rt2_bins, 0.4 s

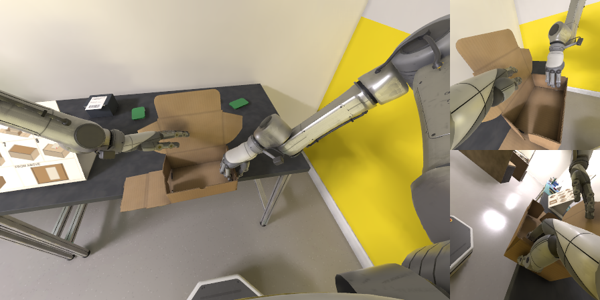R 490 -100 894, 0 6 -100, -2 100 6, 5, tips 17 39 134, 25 60 136, 6 62 134, -11 63 131. L 510 116 999, -18 -38 -91, -73 67 -14, 39, tips 30 -105 101, 29 -155 104, 5 -166 110, -18 -156 105. Base. Camera 134 -12 1450, 66 -10 -75, -15 -99 0

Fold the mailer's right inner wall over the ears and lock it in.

0 128 128 128 128 128 128 255 128 128 128 128 128 128 128 128 128 128 128 128 125 123 125 111 163 193 159 128 128 128 128 128 128 128 128 128 128 128 128 128 128 128
